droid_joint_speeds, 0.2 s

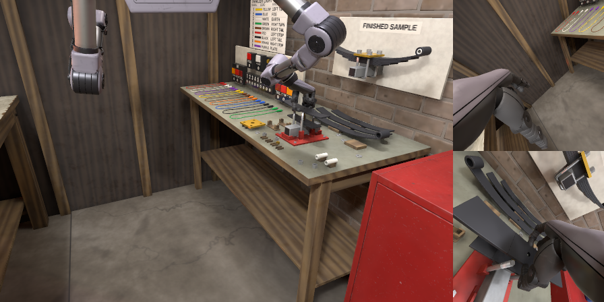R joints -47 36 115 -9 -91 107, 112 -527 977, -27 -7 -96, 3 -100 6, 23, tips 15 20 109, 23 73 109, 5 45 63, -12 43 55, -28 40 51. L joints 1 9 129 7 -93 6, 440 298 1143, 0 0 -100, -100 0 0, 96, tips 15 12 123, 26 -105 124, 5 -106 125, -16 -106 122, -40 -102 103. Torso joints 758. Base. Camera -990 87 1353, 88 -22 -41, -25 -97 -1

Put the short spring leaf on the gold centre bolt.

[0.06, -0.10, -0.09, -0.07, 0.05, -0.07, 0.91, 0.000, 0.000, 0.000, 0.000, 0.000, 0.000, 0.000, 0.000, 0.000, 0.000, 0.000, 0.000, 0.000, 0.000, 0.000, 0.00, 0.01, 0.00, 0.00, 0.00, 0.00, 0.00, 0.000, 0.000, 0.000, 0.000, 0.000, 0.000, 0.000, 0.000, 0.000, 0.000, 0.000, 0.000, 0.000, 0.000, 0.000, 0.000, 0.000, 0.000, 0.00]
